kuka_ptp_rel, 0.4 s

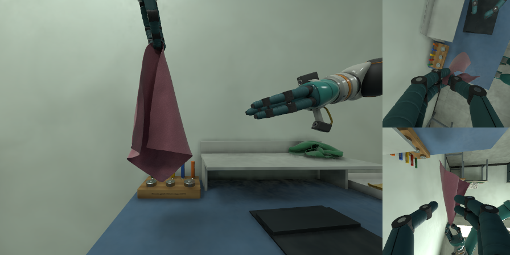R joints 58 74 -36 98 -33 54 24, 491 -150 1147, 14 95 -26, -99 13 -4, 31, tips 0 -25 145, 12 23 147, -12 23 147. L joints 138 54 -89 76 -62 88 -113, 505 82 1311, 35 -14 -93, -92 -25 -30, 0, tips 0 5 145, 12 0 146, -12 -2 147. Torso joints 481. Base. Head 0 0. Camera 198 0 1108, 100 0 0, 0 -100 0

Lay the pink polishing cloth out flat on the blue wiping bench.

R: PTP_REL {A1 -5.42, A2 0.54, A3 2.14, A4 4.85, A5 1.42, A6 -6.17, A7 -1.84}
L: PTP_REL {A1 1.29, A2 -1.72, A3 -1.76, A4 -0.60, A5 -1.58, A6 0.46, A7 8.03}
